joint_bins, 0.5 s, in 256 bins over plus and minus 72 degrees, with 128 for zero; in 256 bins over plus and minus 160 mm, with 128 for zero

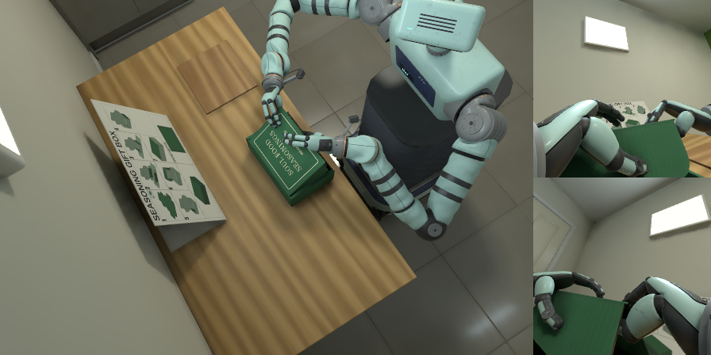R joints 56 66 -38 116 41 -3 69, 559 -79 1028, 25 88 -41, 63 17 76, 2, tips 12 23 103, 18 36 103, 3 38 105. L joints 60 42 -38 127 22 -57 107, 536 -20 1030, 40 -80 -45, -76 -2 -64, 65, tips 14 0 104, 18 -77 105, 4 -77 105. Torso joints 151. Base. Camera 786 450 2190, -9 -33 -94, -86 50 -9

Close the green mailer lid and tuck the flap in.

114 119 137 129 114 137 114 0 128 128 128 128 128 128 128 128 128 117 125 125 129 99 142 124 153 128 127 129 128 128 128 128 128 128 128 128 128 128
